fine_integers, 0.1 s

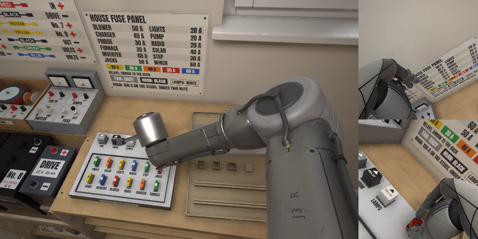R 695 -51 71, -2 2 -100, 98 19 -2, 6, tips 17 40 135, 16 77 135, 7 48 71, -11 45 63. L 688 70 619, 0 0 -100, -100 0 0, 104, tips 9 10 133, 25 -112 135, 7 -113 135, -11 -113 131. Base. Camera 257 -187 711, 65 4 -76, 2 -100 -3
69519,-5075,7081,-19779,-24080,-22,582,1683,4037,13454,1612,7697,13529,671,4782,7148,-1080,4549,6323,68787,6967,61917,22213,-22214,-36,10370,877,991,13309,2491,-11247,13485,652,-11255,13531,-1135,-11324,13129,0,0,0

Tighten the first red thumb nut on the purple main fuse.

69516,-5118,7077,-17791,-25576,15,33,1782,4966,13176,1709,6865,13413,670,4778,6933,-1080,4616,6109,68837,7128,61882,22210,-22211,-33,10370,877,991,13309,2491,-11247,13485,652,-11255,13531,-1135,-11324,13129,5,3,2
